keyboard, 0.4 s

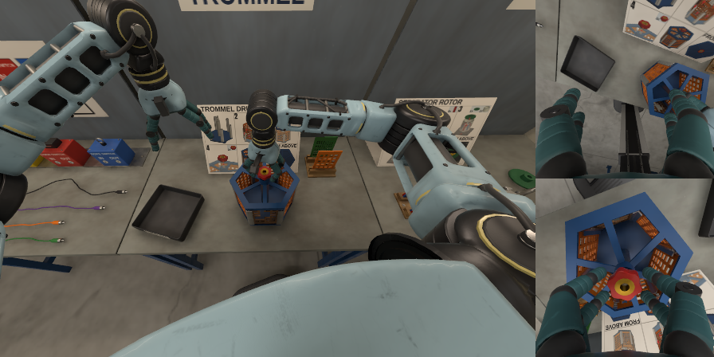R -10 459 332, 0 100 0, -96 0 27, 46, tips 19 -31 131, 19 31 131, -19 30 131, -19 -30 131. L -216 316 341, 0 100 0, 94 0 33, 112, tips 19 66 131, 19 -66 131, -19 -66 131, -19 66 131. Base. Camera 693, 0 83 55, 100 0 0

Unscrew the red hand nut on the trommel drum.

R> e43
